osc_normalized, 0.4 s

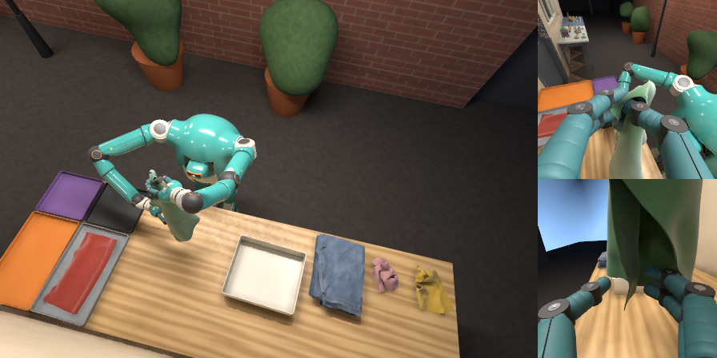R 401 -29 1032, 12 99 3, 99 -12 0, 39, tips 0 -29 146, 12 28 147, -12 27 147. L 440 0 1485, -32 -86 -39, -94 35 0, 0, tips 0 0 144, 12 -7 149, -12 -15 143. Base. Camera 854 499 2483, -48 -7 -87, -24 97 5

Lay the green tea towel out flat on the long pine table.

[0.000, 0.000, 0.000, 0.000, 0.000, 0.000, 0.58, 0.000, 0.040, 0.003, 0.000, -0.043, 0.003, 0.000, -0.042, 0.000, 0.000, 0.000, 0.000, 0.000, 0.000, 0.000, 1.00, 0.000, 0.000, 0.000, 0.000, 0.000, 0.000, 0.000, 0.000, 0.000, 0.000, 0.000, 0.000]
